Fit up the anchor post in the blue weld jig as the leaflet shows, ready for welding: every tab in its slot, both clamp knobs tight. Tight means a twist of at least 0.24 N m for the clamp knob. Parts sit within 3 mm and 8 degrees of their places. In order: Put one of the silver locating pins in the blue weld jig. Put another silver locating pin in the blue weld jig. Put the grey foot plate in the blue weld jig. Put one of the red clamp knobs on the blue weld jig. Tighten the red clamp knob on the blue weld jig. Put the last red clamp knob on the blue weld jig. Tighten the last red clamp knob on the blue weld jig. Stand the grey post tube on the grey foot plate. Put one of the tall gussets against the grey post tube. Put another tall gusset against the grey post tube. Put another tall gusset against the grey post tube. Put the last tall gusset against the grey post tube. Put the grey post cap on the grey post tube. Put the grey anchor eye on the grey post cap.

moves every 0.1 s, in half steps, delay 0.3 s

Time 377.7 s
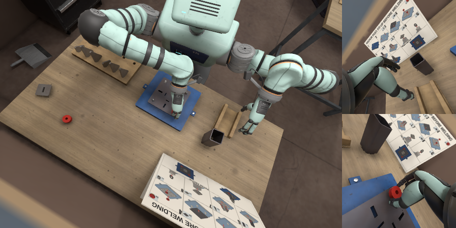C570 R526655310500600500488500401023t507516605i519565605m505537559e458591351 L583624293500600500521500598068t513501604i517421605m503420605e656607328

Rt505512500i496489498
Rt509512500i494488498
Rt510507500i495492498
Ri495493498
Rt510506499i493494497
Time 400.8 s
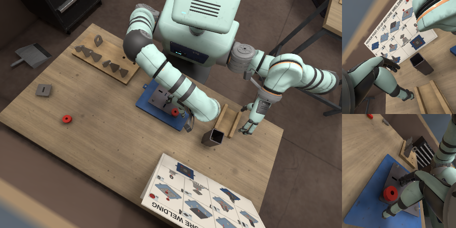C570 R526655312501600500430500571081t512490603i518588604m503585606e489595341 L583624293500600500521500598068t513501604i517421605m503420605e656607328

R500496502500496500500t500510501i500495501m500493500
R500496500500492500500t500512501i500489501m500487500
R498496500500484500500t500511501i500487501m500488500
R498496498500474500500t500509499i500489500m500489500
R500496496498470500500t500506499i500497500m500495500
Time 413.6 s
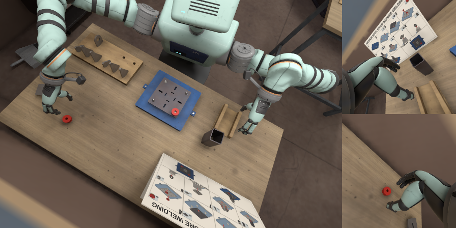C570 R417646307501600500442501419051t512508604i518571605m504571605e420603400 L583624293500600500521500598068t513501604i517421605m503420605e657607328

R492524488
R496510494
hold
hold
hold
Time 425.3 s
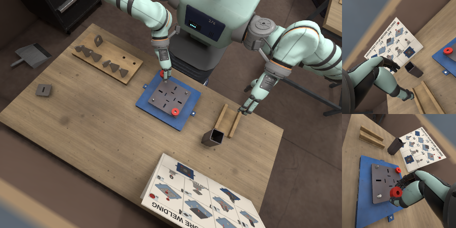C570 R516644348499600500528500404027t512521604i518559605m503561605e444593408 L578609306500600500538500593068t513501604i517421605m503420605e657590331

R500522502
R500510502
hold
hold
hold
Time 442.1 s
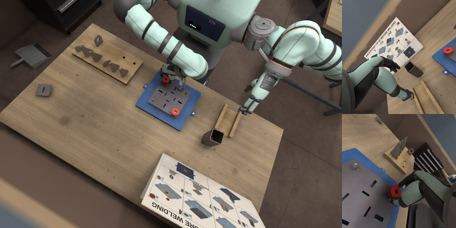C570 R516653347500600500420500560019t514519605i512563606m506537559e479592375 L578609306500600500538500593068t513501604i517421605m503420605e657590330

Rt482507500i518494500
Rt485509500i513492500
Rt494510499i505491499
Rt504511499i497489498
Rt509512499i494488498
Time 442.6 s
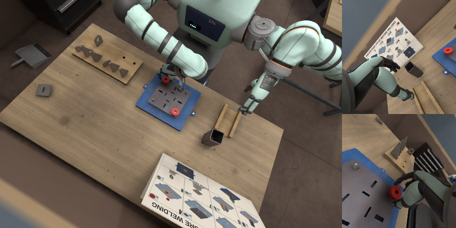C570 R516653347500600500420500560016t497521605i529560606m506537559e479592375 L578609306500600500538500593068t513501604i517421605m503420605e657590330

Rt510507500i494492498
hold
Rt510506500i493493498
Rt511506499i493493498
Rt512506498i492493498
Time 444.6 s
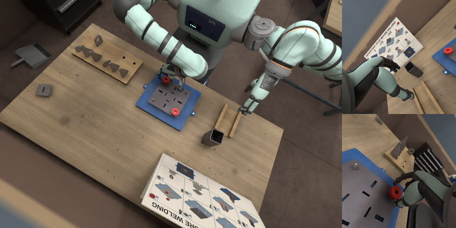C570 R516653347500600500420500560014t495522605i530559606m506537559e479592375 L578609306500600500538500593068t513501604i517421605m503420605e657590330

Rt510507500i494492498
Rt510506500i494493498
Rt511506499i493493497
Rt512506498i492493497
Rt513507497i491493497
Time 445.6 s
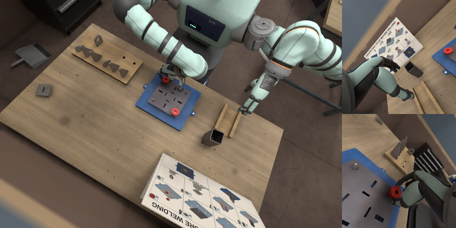C570 R516653347500600500420500560016t509521604i516561605m506537559e479592375 L578609306500600500538500593068t513501604i517421605m503420605e657590330

Rt502495500i499505500
Rt499495500i501504500
Rt492498500i507502500
Rt484503500i514497500
Rt482507500i517493500
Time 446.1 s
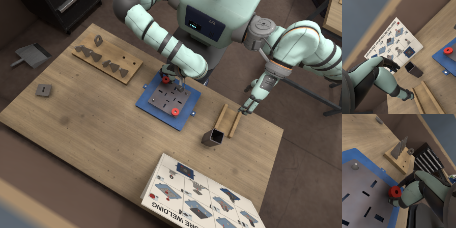C570 R516653347500600500420500560022t515517604i512565605m506537559e479592375 L578609306500600500538500593068t513501604i517421605m503420605e657590330

Rt487509500i512492500
Rt497510499i504491499
Rt505512499i496489498
Rt509512499i493488498
Rt509507500i494492498
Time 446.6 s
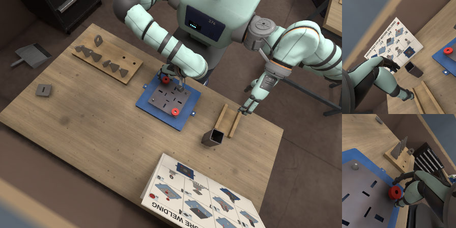C570 R516653347500600500420500560011t495524604i530557605m506537559e479592375 L578609306500600500538500593068t513501604i517421605m503420605e657590330

Rt509506500
Rt510506500i493493498
Rt511506499i492493498
Rt513506498i492493498
Rt513508497i492492497
Rt513509497i492491497
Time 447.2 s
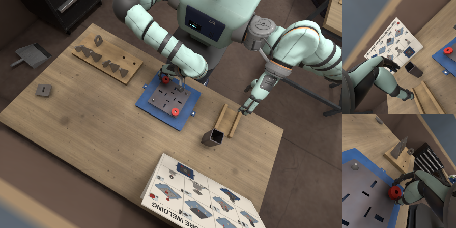C570 R516653347500600500420500560009t499525604i526556606m506537559e479592375 L578609306500600500538500593068t513501604i517421605m503420605e657590330

Rt512511497i493490497
R500498502
Rt505499500i497501500
Rt502496499i498504500
Ri499504500
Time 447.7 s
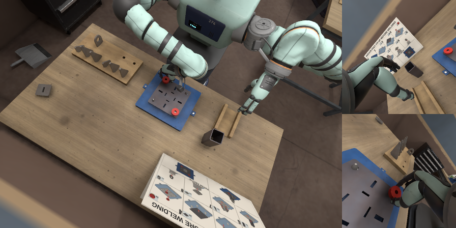C570 R516653347500600500420500560017t511520604i514561605m506537559e479592375 L578609306500600500538500593068t513501604i517421605m503420605e657590330

Rt495497500i504503500
Rt487500500i512499500
Rt482505500i517495500
Rt484509500i515492500
Rt493510500i508491500
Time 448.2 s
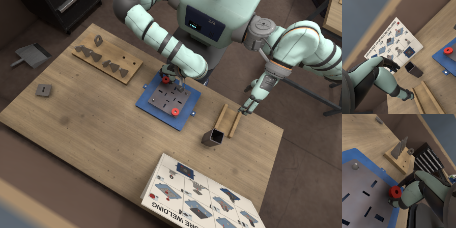C570 R516653347500600500420500560023t512516604i514566605m506537559e479592375 L578609306500600500538500593068t513501604i517421605m503420605e657590330

Rt502511500i499490499
Rt508512500i493488498
Rt510508500
Ri494492498
Rt510506499i494493497
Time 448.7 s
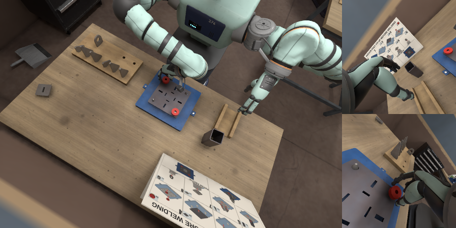C570 R516653347500600500420500560007t496527604i529555605m506537559e479592375 L578609306500600500538500593068t513501604i517421605m503420605e657590330

Rt511506499i493493498
Rt512506498i492493497
Rt513507498i492493498
Rt513508497i492492497
Rt512510497i492490497
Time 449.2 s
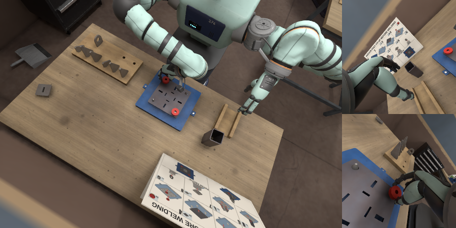C570 R516653347500600500420500560011t501524604i524558606m506537559e479592375 L578609306500600500538500593068t513501604i517421605m503420605e657590330

Rt510511497i494489498
Rt506500500i496500500
Rt504497500i498503500
Rt502496500i499504500
Rt499497500i502503500
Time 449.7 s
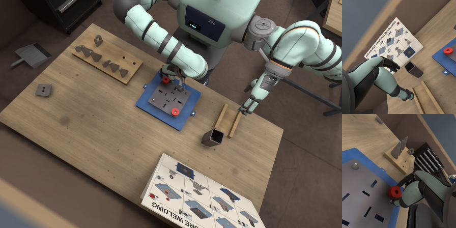C570 R516653347500600500420500560017t513520605i512562606m506537559e479593375 L578609306500600500538500593068t513501604i517421605m503420605e657590330

Rt491499500i509501500
Rt484503500i516496500
Rt482508499i517492499
Rt488509499i510491499
Rt498510499i501491499
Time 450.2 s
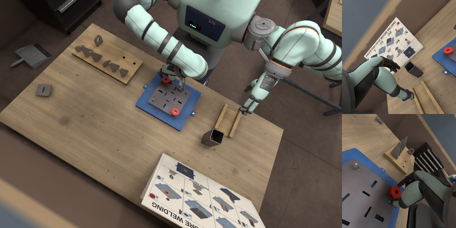C570 R516653347500600500420500560023t509516605i517566606m506537559e479592375 L578609306500600500538500593068t513501604i517421605m503420605e657590330

Rt506512500i495489499
Rt509512499i493489498
Rt509506500i494492498
Rt509506500i494493498
Rt510505499i493493498
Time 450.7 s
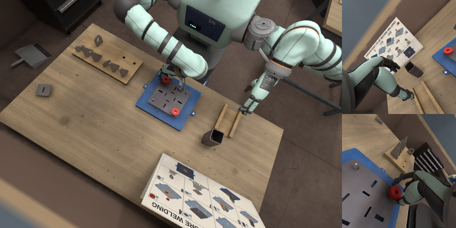C570 R516653347500600500420500560006t497527604i528554605m506537559e479592375 L578609306500600500538500593068t513501604i517421605m503420605e657590330

Rt512506498i493493497
Rt512506498i492493497
Rt513508497i492492497
Rt512509498i492491498
Rt511510497i493490498
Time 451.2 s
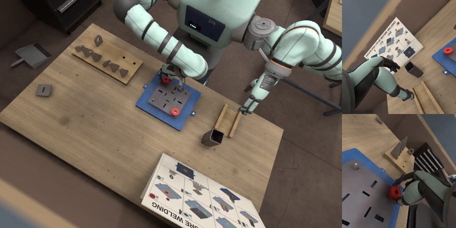C570 R516653347500600500420500560011t502524604i523558606m506537559e479592375 L578609306500600500538500593068t513501604i517421605m503420605e657590330

Rt509511497
Rt504498500i497501500
Rt502496500i499504500
Rt500496500i500504500
Rt494497500i506503500
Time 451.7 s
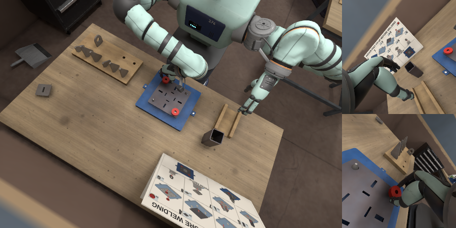C570 R516653347500600500420500560017t514520604i512562606m506537559e479592375 L578609306500600500538500593068t513501604i517421605m503420605e657590330

Rt486501500i513499500
Rt482506500i517494500
Rt486509499i514491499
Rt495510499i506491499
Rt504511500i498489499
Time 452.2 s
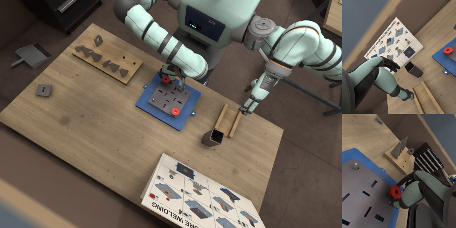C570 R516653347500600500420500560020t502518605i524564606m506537559e479592375 L578609306500600500538500593068t513501604i517421605m503420605e657590330

Rt508512499i493488498
Rt509507500i494492498
Rt509506500i494493498
Rt510506499i494493498
Rt511506499i493494498
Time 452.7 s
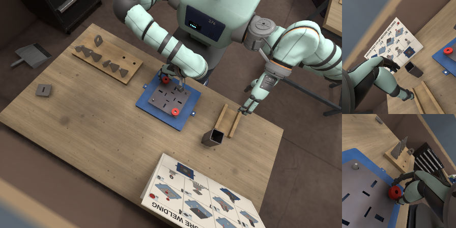C570 R516653347500600500420500560006t498527604i528554605m506537559e479592375 L578609306500600500538500593068t513501604i517421605m503420605e657590330

Rt512506498i492494497
Rt512507497i491493497
Rt512508497i491492497
Rt511510497i492491498
Rt510511497
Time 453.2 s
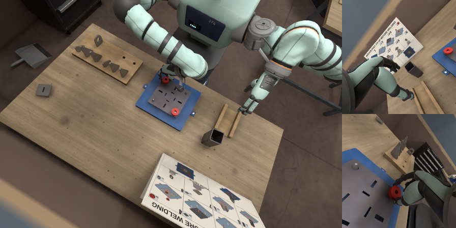C570 R516653347500600500420500560013t505522604i521559605m506537559e479592375 L578609306500600500538500593068t513501604i517421605m503420605e657590330

Rt505499500i497501500
Rt503496500i499503500
Rt501495500i499504500
Rt496497500i503503500
Rt488500500i510500500
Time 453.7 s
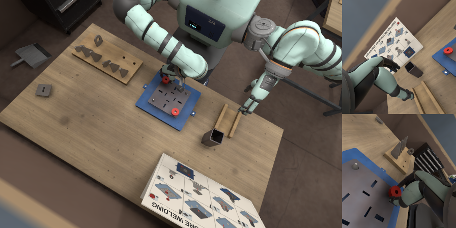C570 R516653347500600500420500560018t514520604i512562605m506537559e479592375 L578609306500600500538500593068t513501604i517421605m503420605e657590330

Rt482505500i516496500
Rt483508499i516492500
Rt491509500i509492500
Rt501511500i501490499
Rt507512500i494488498
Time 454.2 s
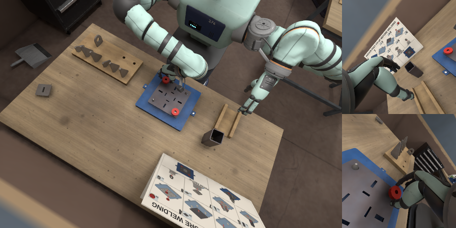C570 R516653347500600500420500560019t501518605i524563606m506537559e479592375 L578609306500600500538500593068t513501604i517421605m503420605e657590330

Rt509511499i493489497
Rt509506500i494493498
R500498504t510505499i494493498
Rt511505499i493494498
Rt511506498i492493497
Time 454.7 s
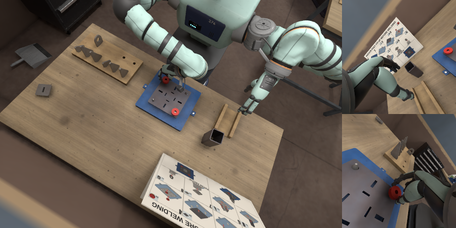C570 R516653347500600500420500560006t497528604i528554605m506537559e479592375 L578609306500600500538500593068t513501604i517421605m503420605e657590330

Rt512507498i492493498
R500498502t512508497i492492497
Rt512509497i493491498
Rt510510497i494490498
Rt508511497
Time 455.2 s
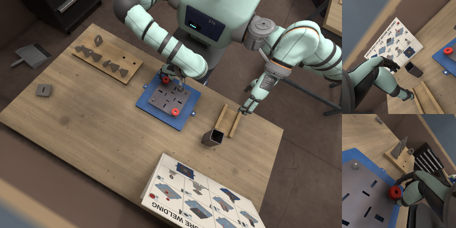C570 R516654347500600500420500560014t505522604i521559606m506537559e479593375 L578609306500600500538500593068t513501604i517421605m503420605e657590330

Rt503498500i497502500
Rt502495500i498505500
Rt499495500i500504500
Rt492497500i507502500
Rt485502500i515497500
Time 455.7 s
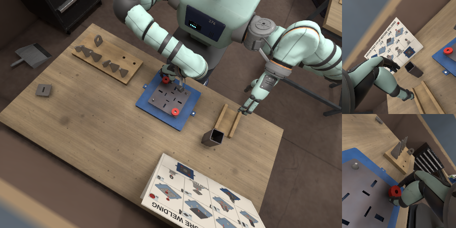C570 R516654347500600500420500560019t514519604i512563606m506537559e479593375 L578609306500600500538500593068t513501604i517421605m503420605e657590330

Rt482507500i518493500
Rt487509500i512492500
Rt496510499i503491499
Rt505512499i496489498
Rt509512499i493488497
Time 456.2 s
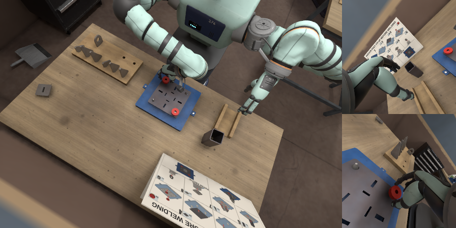C570 R516654347500600500420500560018t498519605i528561606m506537559e479593375 L578609306500600500538500593068t513501604i517421605m503420605e657590330

Rt509506500i494492498
Rt510505500
Rt510505500i493493498
Rt511506499i492493498
Rt512506498i492493497
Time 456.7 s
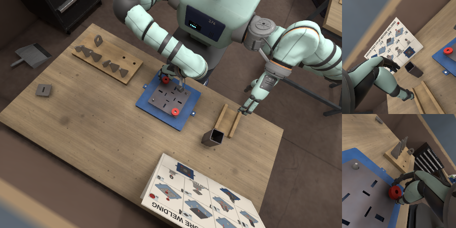C570 R516654347500600500420500560007t498527604i528555605m506537559e479593375 L578609306500600500538500593068t513501604i517421605m503420605e657590330

Rt513507497i492492497
Rt512509497i492491497
Rt511510497i493490498
Rt509511497
Rt504499500i497501500
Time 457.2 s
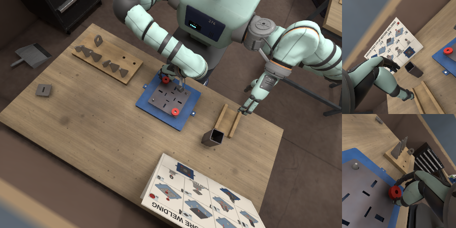C570 R516654347500600500420500560014t507522604i519560606m506537559e479593375 L578609306500600500538500593068t513501604i517421605m503420605e657590330

Rt502496500i498504500
Rt501495500i499504500
Rt496496500i505503500
Rt487500500i512499500
Rt482505500i517494500
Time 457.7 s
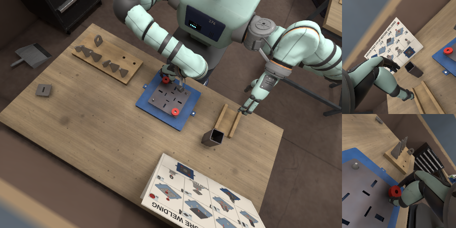C570 R516654347500600500420500560020t514519604i511564606m506537559e479593375 L578609306500600500538500593068t513501604i517421605m503420605e657590330

Rt484509499i515492500
Rt493510499i507491499
Rt502511500i499490499
Rt508512500i494488498
Rt510508500i494491498
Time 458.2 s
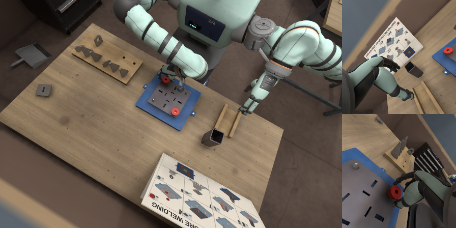C570 R516654347500600500420500560014t496522604i530560606m506537559e479593375 L578609306500600500538500593068t513501604i517421605m503420605e657590330

Ri494493498
Rt510506499i493493498
Rt510506499i492493498
Rt512506498i492493497
Rt512507497i491493497
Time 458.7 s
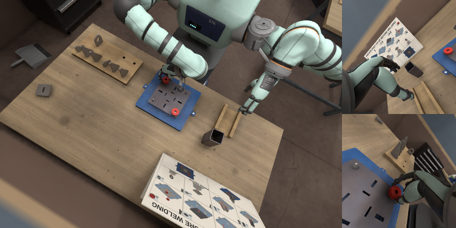C570 R516654347500600500420500560007t499527605i528555606m506537559e479593375 L578609306500600500538500593068t513501604i517421605m503420605e657590330

Rt513508497i492492497
Rt511510497i492490498
Rt510511497
Rt505499500i496500500
Rt502497500i498503500
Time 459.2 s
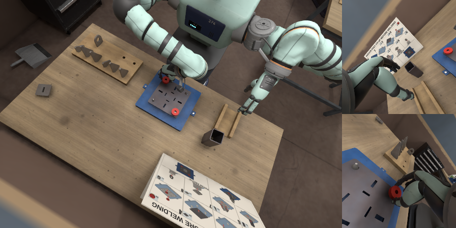C570 R516654347500600500420500560015t509521604i517561606m506537559e479593375 L578609306500600500538500593068t513501604i517421605m503420605e657590330

Rt501495500i499504500
R498498502t498496500i502503500
Rt491499500i509501500
Rt484504500i516496500
R500498504t482508499i517493499
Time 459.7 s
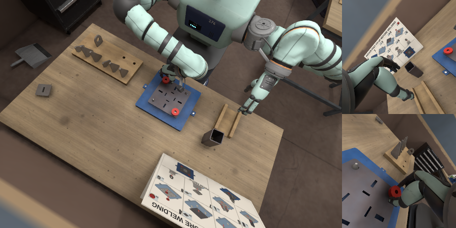C570 R516654347500600500420500560021t515517604i511565606m506537559e479593375 L578609306500600500538500593068t513501604i517421605m503420605e657590330

Rt488509499i510492499
Rt498510500i502491499
Rt506511500i495489499
Rt509512499i493488498
Rt510507500i494492499
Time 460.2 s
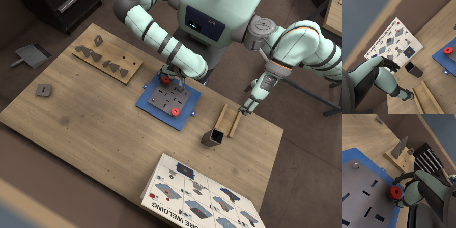C570 R516654347500600500420500560012t495523604i530558605m506537559e479593375 L578609306500600500538500593068t513501604i517421605m503420605e657590330

Ri494493498
Rt511505499i493493497
Rt511506498i492493497
Rt512506497i491493497
Rt512508497i491492497
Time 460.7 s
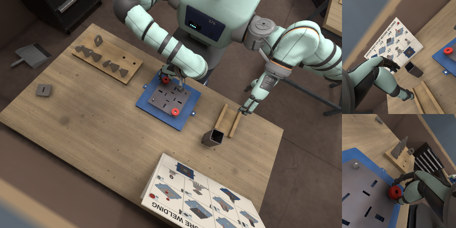C570 R516654347500600500420500560008t499526605i527556606m506537559e479593375 L578609306500600500538500593068t513501604i517421605m503420605e657590330

Rt512509497i492491498
Rt510511497i494490498
Rt509511497
Rt504498500i498501500
Rt502495500i499504500
